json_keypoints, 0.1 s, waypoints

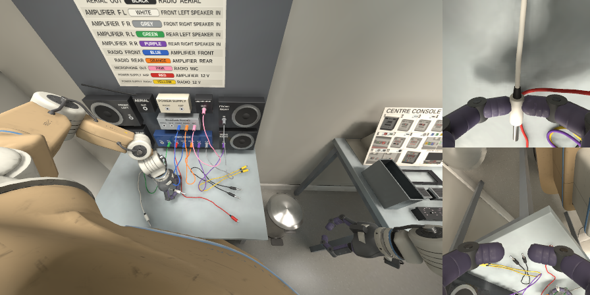R 315 -217 171, 12 42 -90, -96 27 0, 20, tips 0 -19 130, 0 18 131. L 256 347 33, 4 -17 -98, 98 19 0, 7, tips 0 13 129, 0 -11 130. Base. Head 26 50. Camera 85 34 713, 57 28 -77, 43 -90 0
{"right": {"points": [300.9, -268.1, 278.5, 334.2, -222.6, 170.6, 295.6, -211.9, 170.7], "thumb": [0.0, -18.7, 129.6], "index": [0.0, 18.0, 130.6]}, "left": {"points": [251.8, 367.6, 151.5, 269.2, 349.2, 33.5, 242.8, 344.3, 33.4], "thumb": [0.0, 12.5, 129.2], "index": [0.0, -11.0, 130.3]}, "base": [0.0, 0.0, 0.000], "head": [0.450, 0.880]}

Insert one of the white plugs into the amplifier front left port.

{"right": {"points": [300.0, -267.2, 278.8, 334.1, -222.6, 170.9, 295.2, -211.6, 170.7], "thumb": [0.0, -18.9, 129.7], "index": [0.0, 18.2, 130.7]}, "left": {"points": [226.6, 420.1, 189.2, 242.5, 411.2, 70.2, 224.7, 402.0, 70.1], "thumb": [0.0, 6.2, 125.2], "index": [0.0, 1.0, 123.3]}, "head": [0.437, 0.880]}
